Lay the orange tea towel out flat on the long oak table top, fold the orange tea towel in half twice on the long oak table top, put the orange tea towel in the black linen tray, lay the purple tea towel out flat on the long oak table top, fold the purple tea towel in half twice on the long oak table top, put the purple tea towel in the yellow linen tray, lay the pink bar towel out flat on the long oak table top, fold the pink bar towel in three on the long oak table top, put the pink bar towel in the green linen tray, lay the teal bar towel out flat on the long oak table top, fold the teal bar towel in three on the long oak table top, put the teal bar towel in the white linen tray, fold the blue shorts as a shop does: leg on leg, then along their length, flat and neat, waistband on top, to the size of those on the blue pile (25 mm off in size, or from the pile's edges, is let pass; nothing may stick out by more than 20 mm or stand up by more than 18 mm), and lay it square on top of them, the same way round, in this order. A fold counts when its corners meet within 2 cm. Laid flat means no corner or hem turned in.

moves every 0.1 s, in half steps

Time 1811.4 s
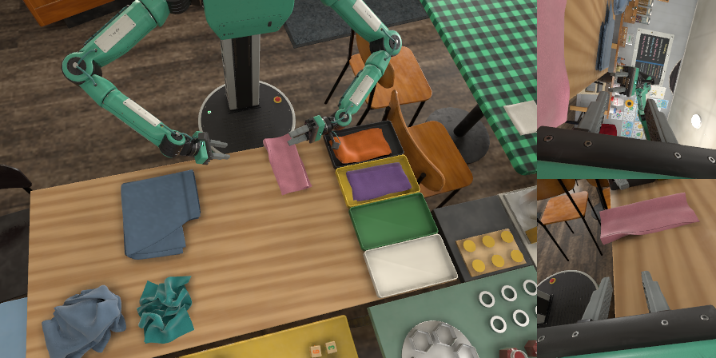C566 R474804409580558519523500403040e358742451 L531796418410498456501400501050e630777517

L491510525498464504500
L491512525498464502500
L493512525498466504500
L493510527496466504500
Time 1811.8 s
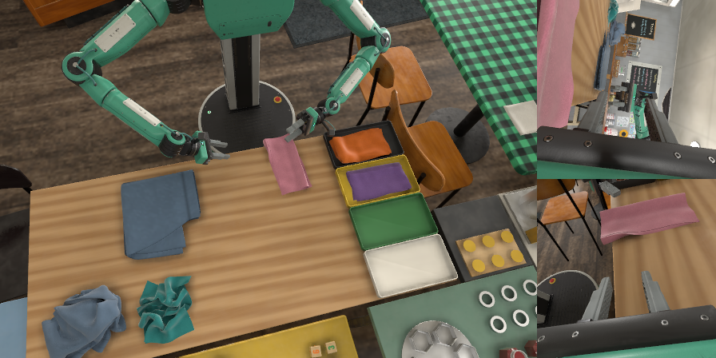C566 R474804409580558519523500403040e358742451 L529799423425496435503400503050e625788533

L493510527496464504500
L493512527498464504500
L495512526498464504500
L495512526496464504500
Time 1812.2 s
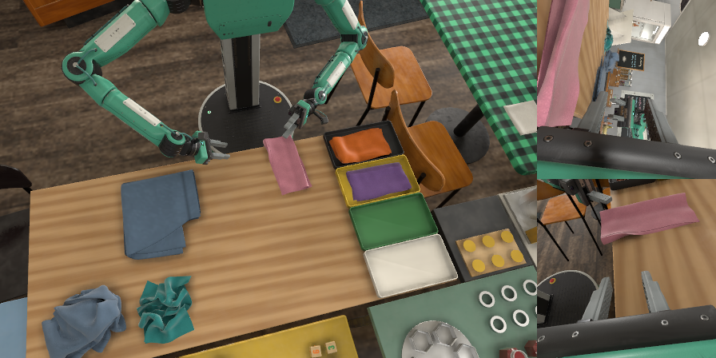C566 R474804409580558519523500403040e358742451 L528802429444493417504400506050e609803552

L495512528498464504500
L495514526502466502500
L494516522504468500500
L492518519506468501500
